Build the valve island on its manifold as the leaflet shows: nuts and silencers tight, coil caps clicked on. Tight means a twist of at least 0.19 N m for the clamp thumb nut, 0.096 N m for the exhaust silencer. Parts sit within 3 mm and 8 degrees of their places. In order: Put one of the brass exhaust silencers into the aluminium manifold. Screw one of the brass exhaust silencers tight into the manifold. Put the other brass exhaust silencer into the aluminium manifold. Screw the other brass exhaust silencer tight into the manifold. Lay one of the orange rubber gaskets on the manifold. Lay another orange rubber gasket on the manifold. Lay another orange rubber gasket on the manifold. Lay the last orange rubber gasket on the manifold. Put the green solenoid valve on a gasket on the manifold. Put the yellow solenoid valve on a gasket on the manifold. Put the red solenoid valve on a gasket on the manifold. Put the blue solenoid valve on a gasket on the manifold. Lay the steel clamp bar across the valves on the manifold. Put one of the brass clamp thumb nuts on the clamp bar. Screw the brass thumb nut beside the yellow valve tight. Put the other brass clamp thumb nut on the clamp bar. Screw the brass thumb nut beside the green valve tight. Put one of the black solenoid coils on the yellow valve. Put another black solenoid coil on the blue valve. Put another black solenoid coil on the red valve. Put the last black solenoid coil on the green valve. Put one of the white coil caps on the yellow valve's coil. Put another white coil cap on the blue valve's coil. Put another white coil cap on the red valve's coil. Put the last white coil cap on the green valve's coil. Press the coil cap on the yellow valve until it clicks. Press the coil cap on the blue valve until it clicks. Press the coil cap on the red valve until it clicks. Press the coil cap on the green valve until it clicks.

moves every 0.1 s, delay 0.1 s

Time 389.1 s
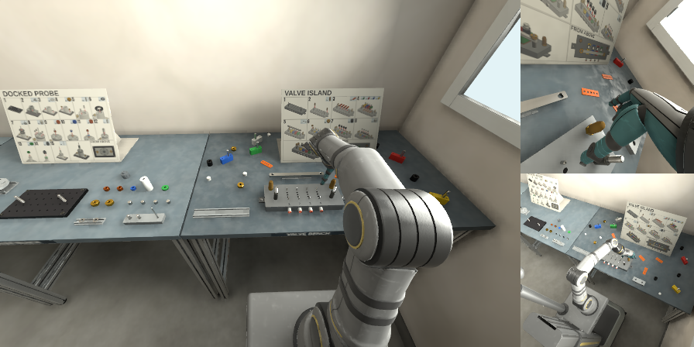C544 R567620368501600500593499536061t512489603i513589604m505537564e538551280

R466489522500492500500t500516490i499489496
R453490532500489500500t500513488i500488489
R445493538500487500500t501511490i501489488
R442496541500486500500t501511495i501490491
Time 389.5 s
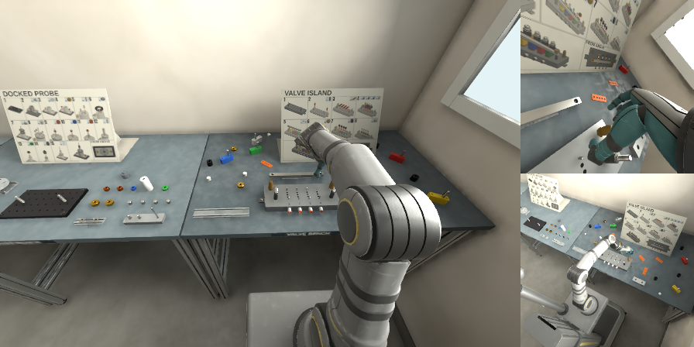C544 R558617374501600500590499543038t513506596i512576600m505537563e537552284

R441498542500485500500t501509498i501490496
R441500542501485501500t500502499i500497498
R441502541501485501500t500509498i501490497m500500498
R440503541501486501500t500501500i500497500m501500500
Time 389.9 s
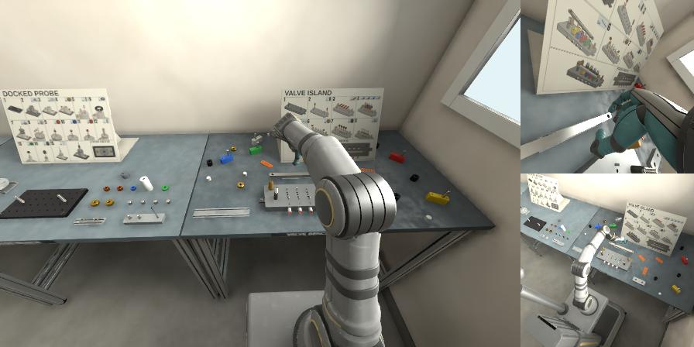C544 R539616388502600500582499557021t514516591i514564591m505537562e533557294

R442506539500486500500m500500501
R445510538501487500500t500498500i500498500m500500501
R453516532501488500500t500499500i500501500
R465521524501491500500
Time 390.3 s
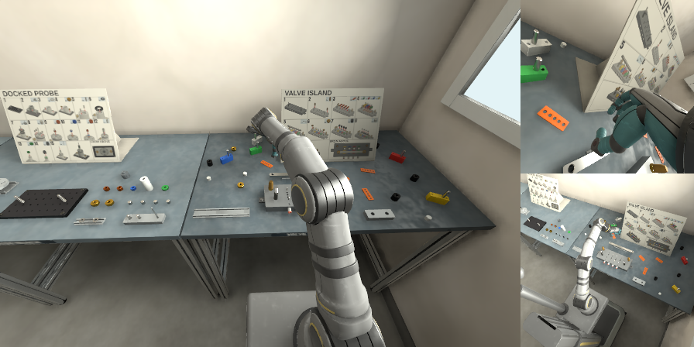C544 R519618401501600500572499570018t514518590i514560591m505537563e526568306

R478519515
R490512508i500501501
hold
hold
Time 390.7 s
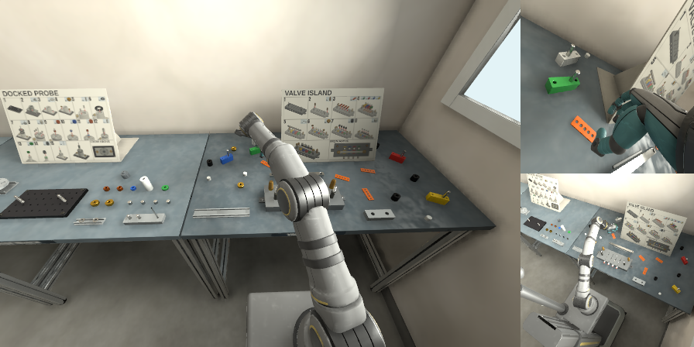C544 R510624408502600500566499575018t514518590i514561591m505537563e522577312

hold
hold
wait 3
R500509499500499500500
R501518498500498500500
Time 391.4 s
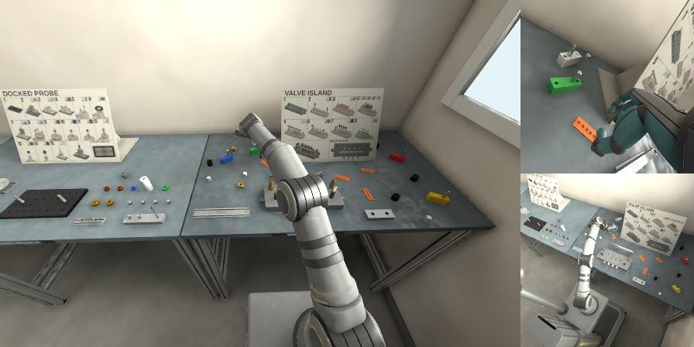C544 R509624408501600501566498575019t514518590i514561592m505537563e521577313

R501525498
R502525498
R501524499
R501522500
